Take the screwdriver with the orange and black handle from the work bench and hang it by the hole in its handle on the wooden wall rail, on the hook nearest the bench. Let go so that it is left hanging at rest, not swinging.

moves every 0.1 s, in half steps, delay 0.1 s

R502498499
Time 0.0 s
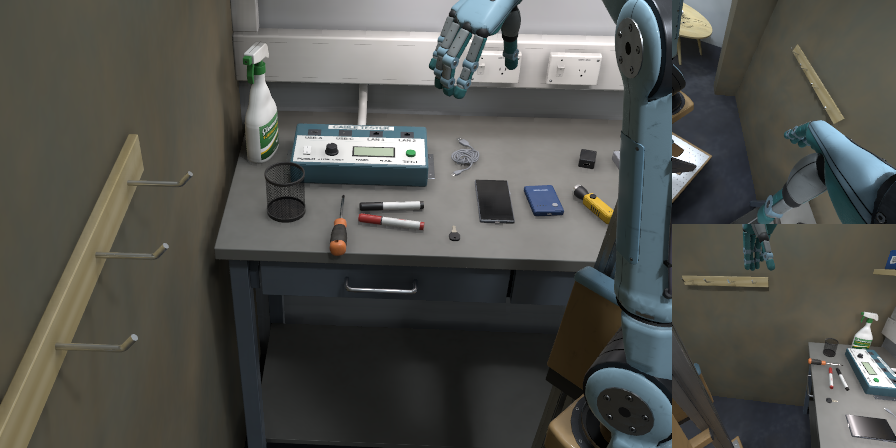C537 R549632519500600500426500433096t515488623i521606624m504606625r487607622l472604602e583585447

hold
Ri501500500r500489501l500498501
Ri502500500m501500500r500458494l502476507
Rm502500500r502436467l506446496
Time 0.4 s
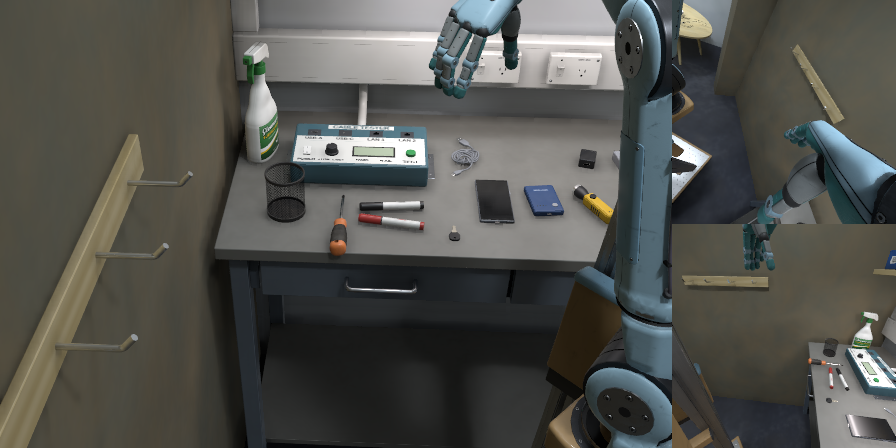C537 R549632519500600500426500433096t515488623i521606624m504606625r487605622l472604602e583585447

Rm502500500r503448447l507438468
Ri501500500r502477454l504461454
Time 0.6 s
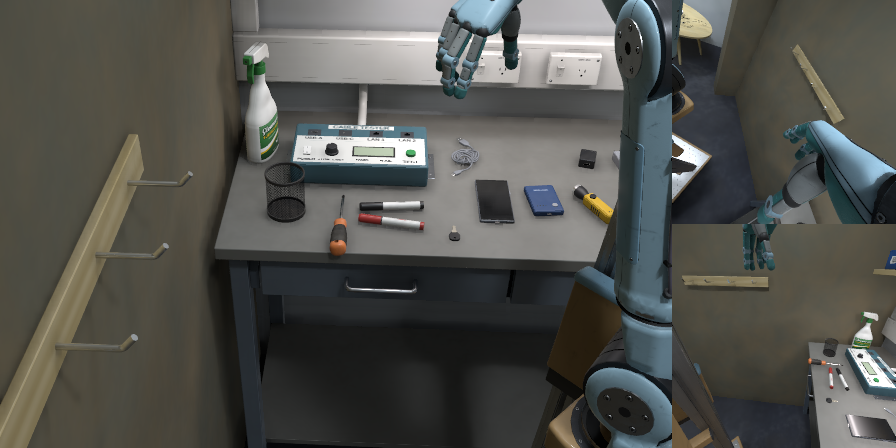C537 R549632519500600500426500433096t515488623i523605624m505606625r488564615l474579609e583585447

Rr501496475l502488462
Rr500500493l500501485
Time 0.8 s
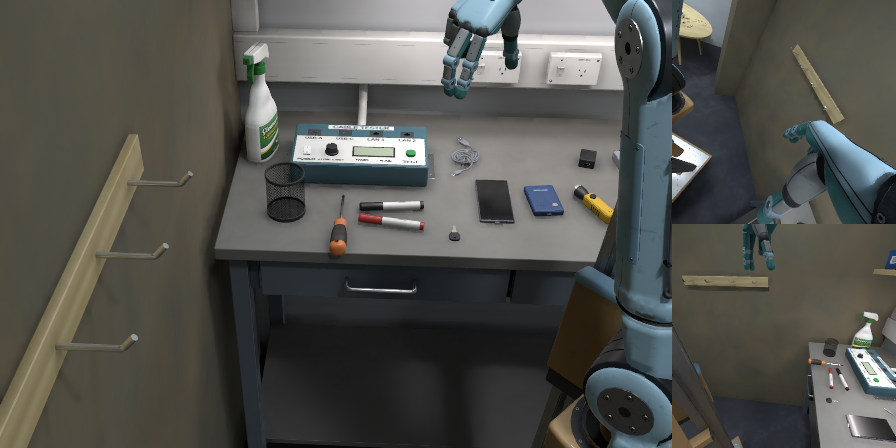C537 R549632519500600500426500433096t515488623i523606624m506606625r490540574l478538577e583585447

Ri500498501r500499497l501500495
R500500500t500504501i500493501m500496500r500500498l500500497
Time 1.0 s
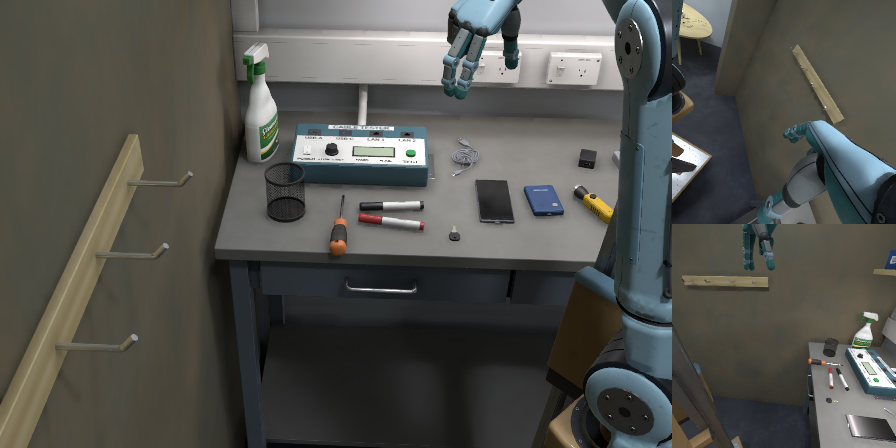C537 R549632519500600500426500433096t515488623i524605624m506606625r490540568l478539562e583585447

R499502503t500507501i500490501m500493500
R493508509500502500500t500510501i500489500m500490500l500500499
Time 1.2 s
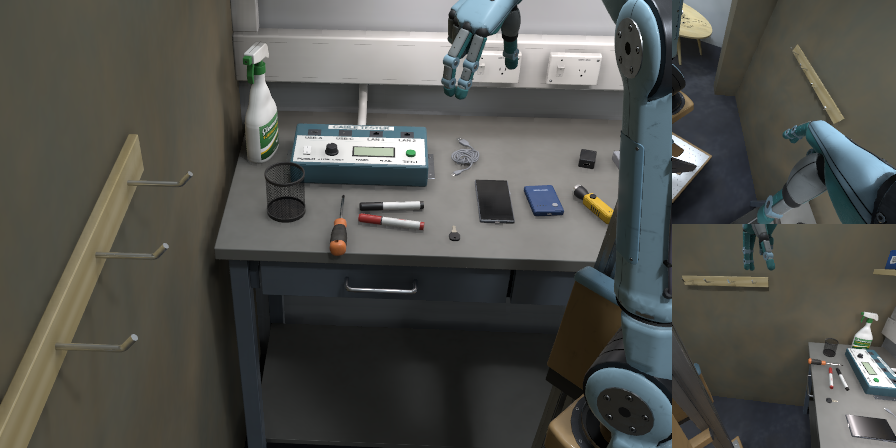C537 R549632519500600500426500433096t515488623i524603625m506606625r490540567l479539561e582585447

R487512517500506500500t500510501i500490500m500489500
R478518527499508498500t500511500i500491500m500489500
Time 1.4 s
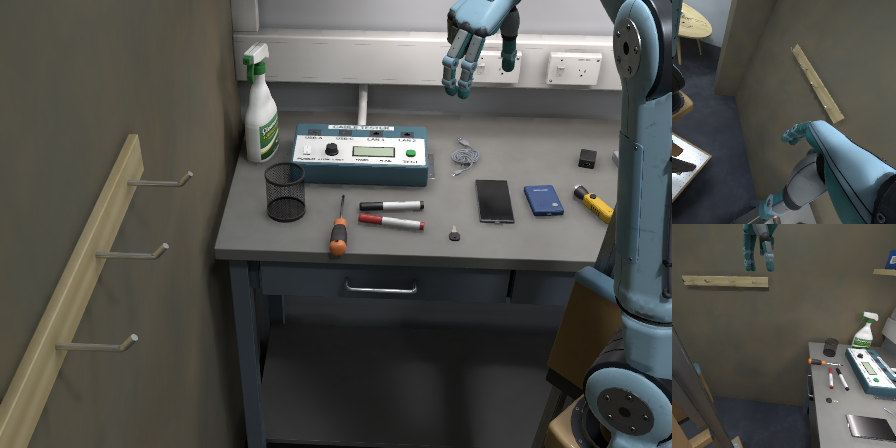C537 R548632520500600500426500433087t515495624i524595626m506600625r490540566l478539560e582585448

R472524536499510498500t500510500i500495500m500489500
R464532543499510498500t500504500i500496500m500495500
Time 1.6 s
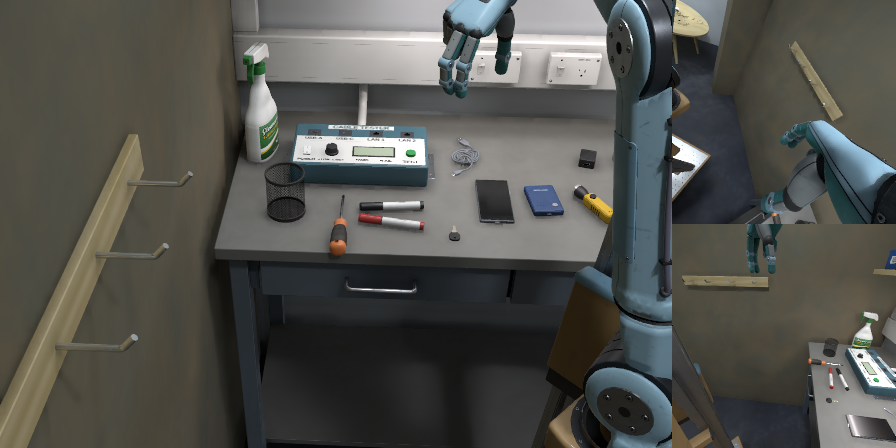C537 R547634522500600500424500435075t515501625i523589626m506593625r490540566l478539560e580585449

R458538547501512497500t500504500m500496500
R451546554501514497500t500504500i500498500
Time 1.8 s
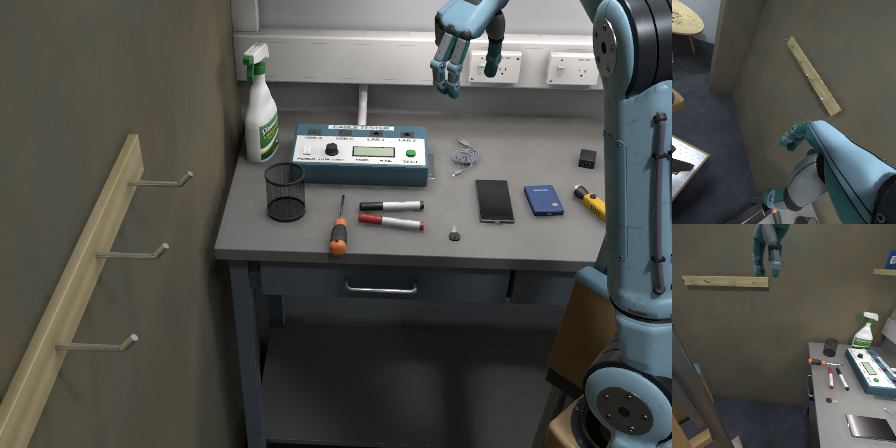C537 R544636525501600499422500437066t515506624i523587625m506587625r490540566l478539560e577586452

R448552562501516497500t500511500i500495500m500495500r500501498l501500498
R444560567501516497500t500501500i500501500m500499500r500501500l501500500
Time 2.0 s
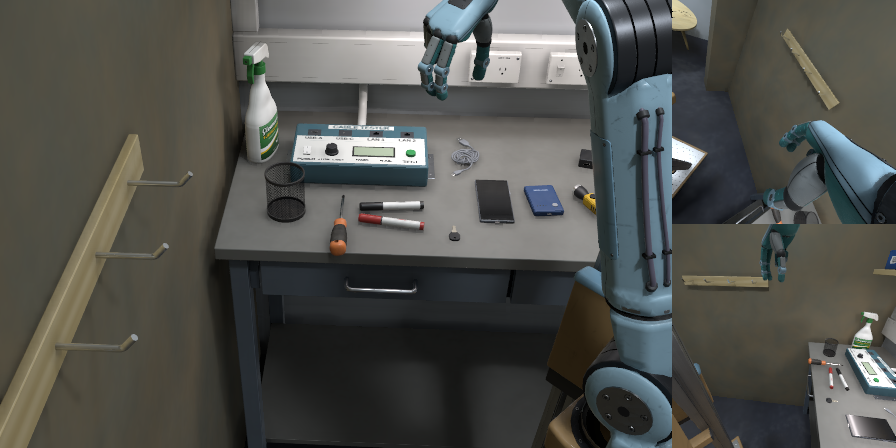C537 R540640529502600499420501440063t515507625i523585626m506586625r490540566l478539560e573588456

R441566571501518497500i500501500m500501500
R439574571501520497500r500500501l500500501
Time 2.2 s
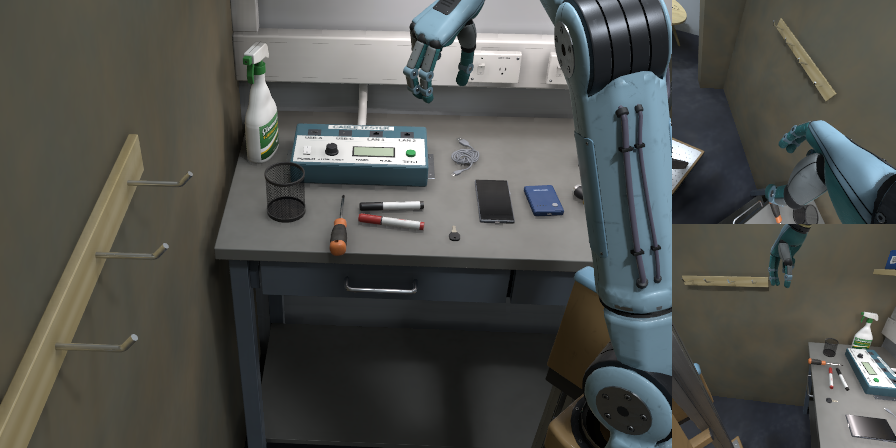C537 R537643533502600499418502443056t515512625i523583626m506584625r490540565l479539559e569590460

R437578572501520496500
R435582573499520496500t500499500
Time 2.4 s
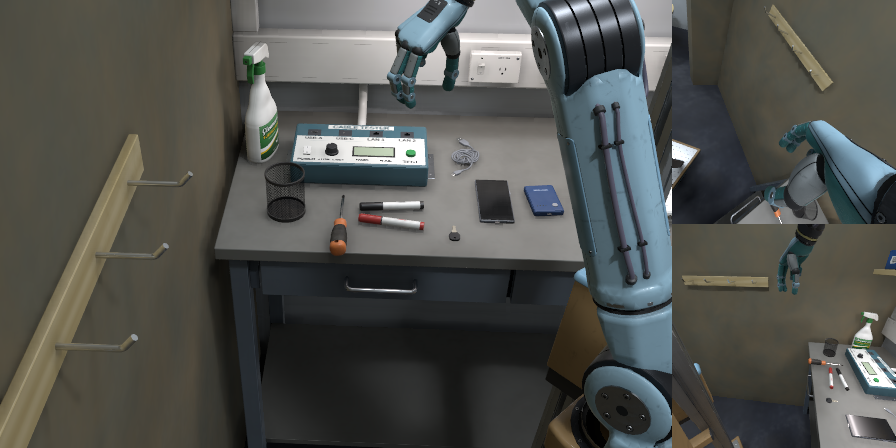C537 R531650540504600499415503448061t515509625i523585626m506585625r490541566l479539560e564593465

R435586573499522496500
R436592574501522497500
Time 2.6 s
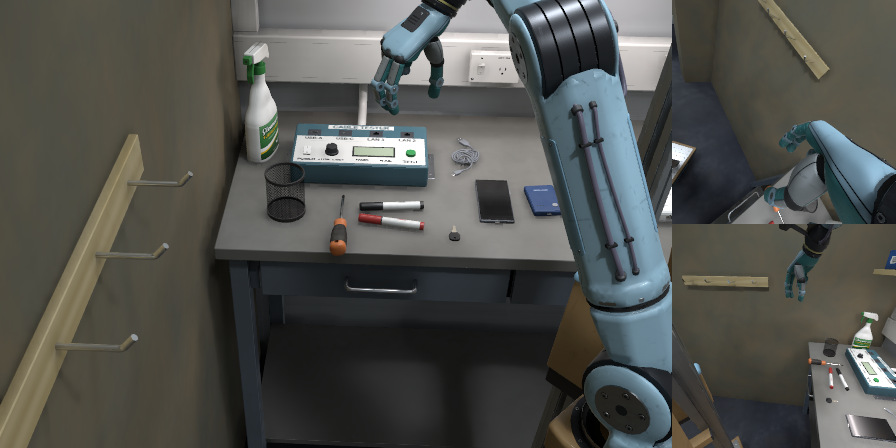C537 R525657546505600498412504453062t515509625i523585626m506586625r490541566l479539560e559597470

R437594574501524497500
R439598571501524497500e442562557
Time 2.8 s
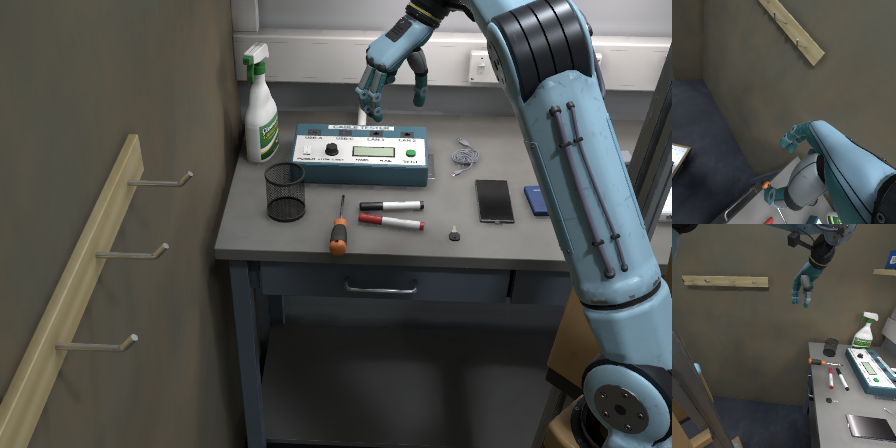C537 R520664552506600497409505458062t515508625i523585626m506586625r490541566l479539560e554601475

R441600566501524496500
R445602560501522496500
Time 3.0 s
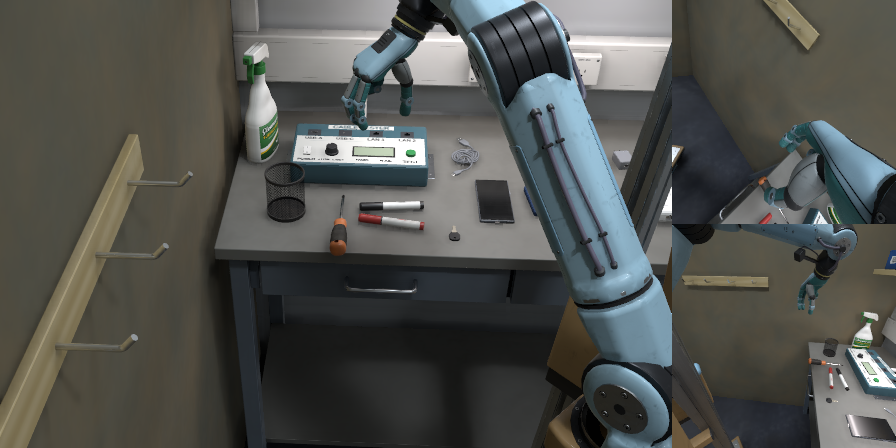C537 R515672558507600497407505464062t515508625i523585626m506586625r490541566l479539560e550606480

R448602555501522496500
R451602552501522497500
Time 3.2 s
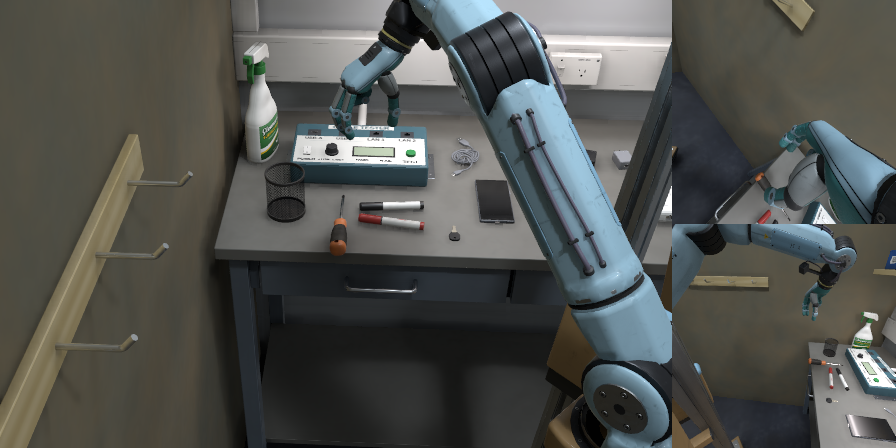C537 R510680563508600496405507470062t515508625i523585626m506586625r490541566l479539560e545611485

R455600551501522497500
R459600547501522497500
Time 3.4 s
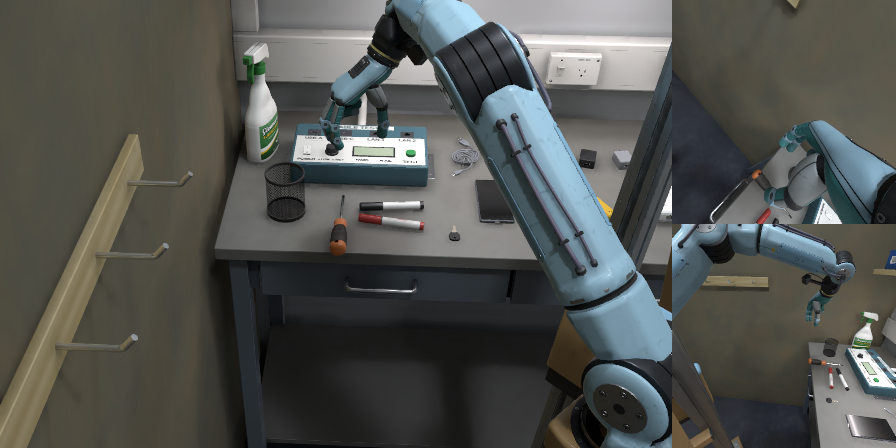C537 R506688568509599495403508476062t515508625i523585626m506586625r490541566l479539560e542616488

R463596543503522497500e461562533
R467594538501520496500
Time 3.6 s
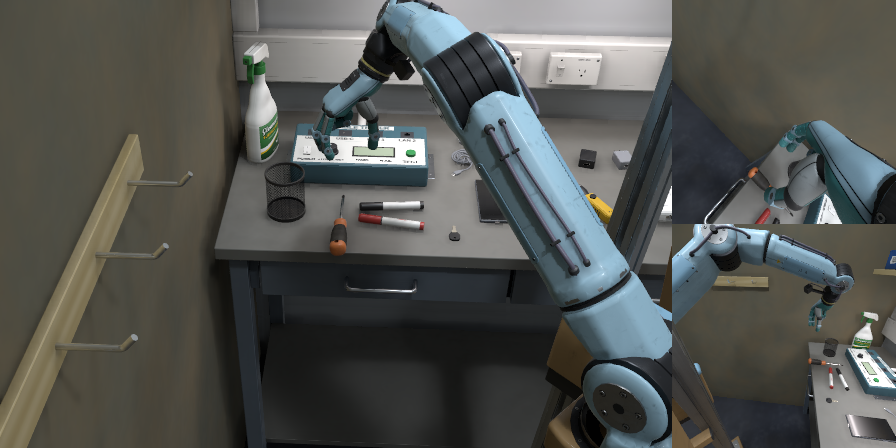C537 R502697572510599495402509482062t515508625i523585626m506586625r490541566l479539560e539621492

R471590532501518497500
R481586528501518497500
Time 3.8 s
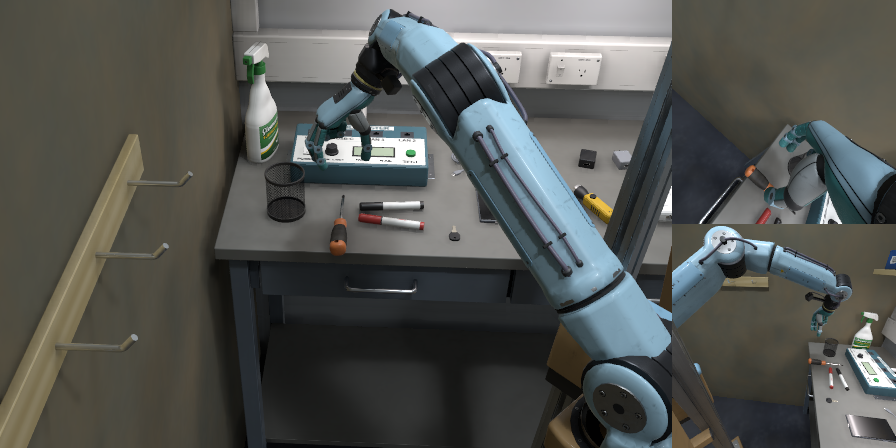C537 R499704575511599494401510488062t515508625i523585626m506586625r490541566l479539560e536626495

R485582524501518497500
R489576521501516497500
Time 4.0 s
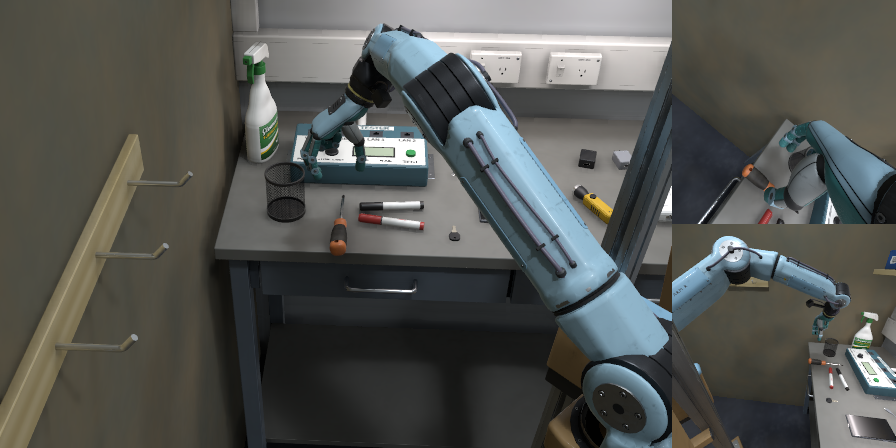C537 R497712578512599494401511493062t515508625i523585626m506586625r490541566l479539560e534631497

R491572516501514497500
R493564511501512497500
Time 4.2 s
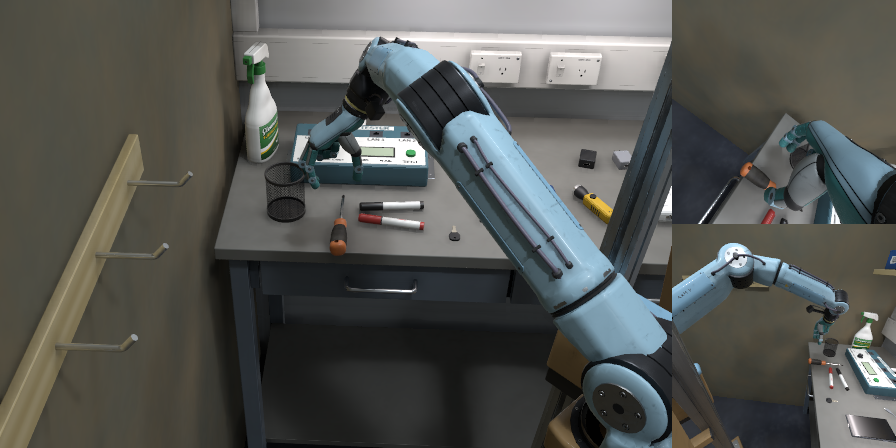C537 R496718579512599493401512498062t515508625i523585626m506586625r490541566l479539560e533634498

R498560507e483534511
R499552504500508500500
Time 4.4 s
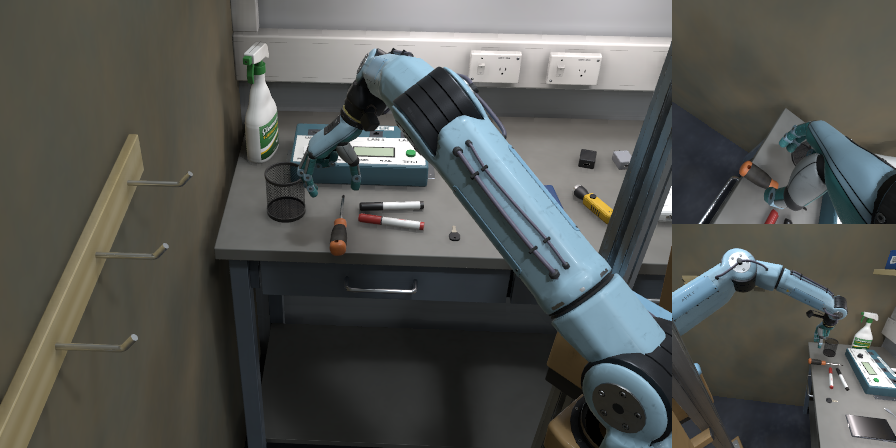C537 R495724581513599493401513501062t515508625i523585626m506586625r490541566l479539560e532637500

R503546501
R504536499500504500500
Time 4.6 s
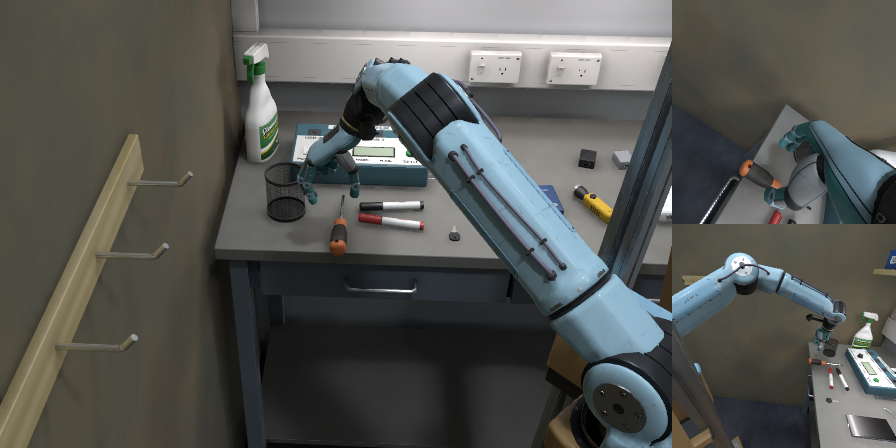C537 R495729581513599493401513503062t515508625i523585626m506586625r490541566l479539560e530640500

R506530498
R503522497
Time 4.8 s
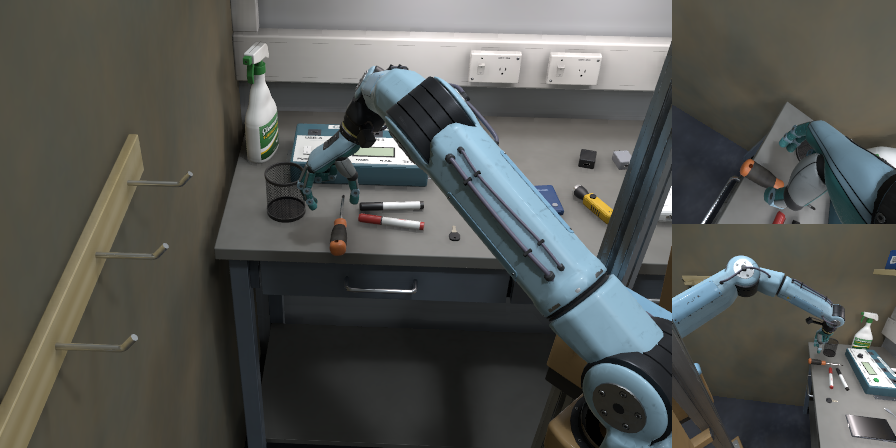C537 R495731581513599492401513504062t515508625i523585626m506586625r490541566l479539560e530641501

R504514499
R502508499
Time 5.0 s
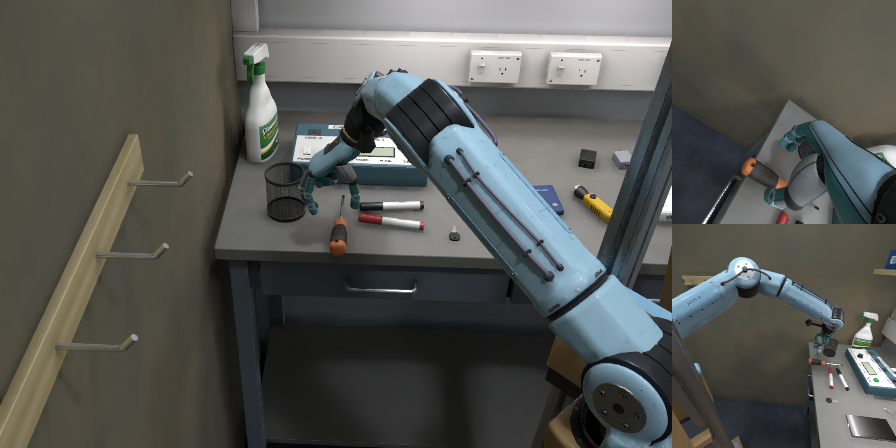C537 R495734581513599492401513505062t515508625i523585626m506586625r490541566l479539560e529642501

hold
hold
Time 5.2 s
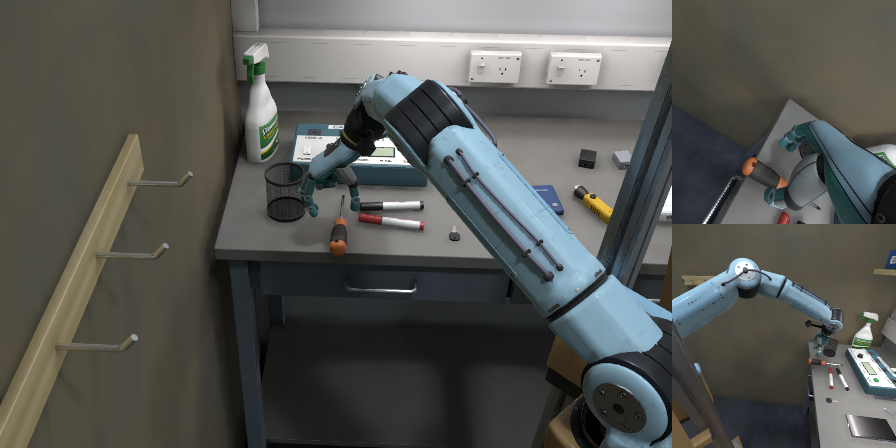C537 R496735581513599492401513505062t515508625i523585626m506586625r490541566l479539560e529642501

hold
hold
hold
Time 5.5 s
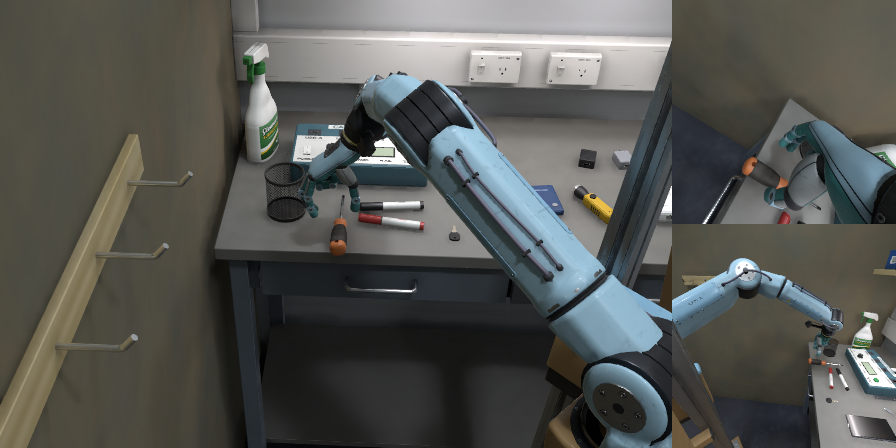C537 R495736581513599492401513505062t515508625i523585626m506586625r490541566l479539560e529643502

hold
R503494497
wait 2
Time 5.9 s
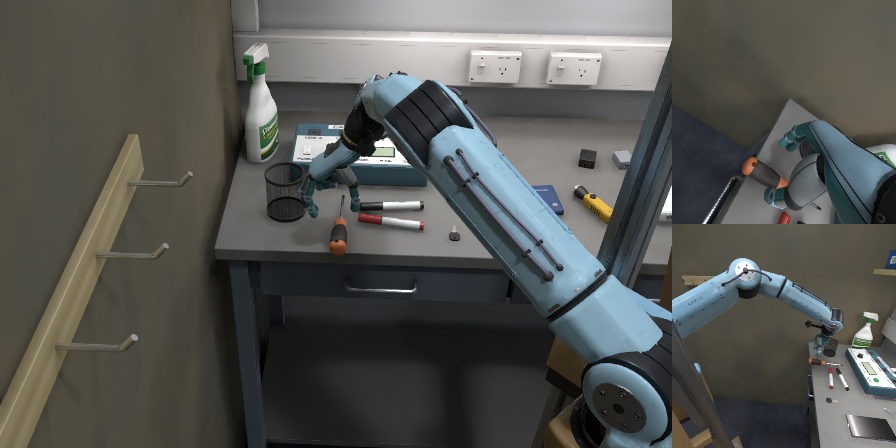C537 R496735581513599492401513505062t515508625i523585626m506586625r490541566l479539560e529642502

hold
R502498499
R502502499t500503500i500497500m500496500
R504506499t500505500i500495500m500495500
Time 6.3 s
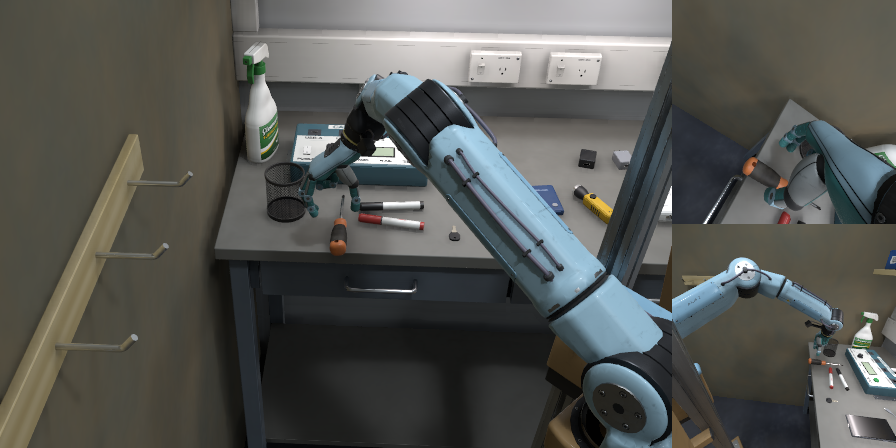C537 R496735581513599492401513505062t515508625i523585626m506586625r490541566l479539560e529642501

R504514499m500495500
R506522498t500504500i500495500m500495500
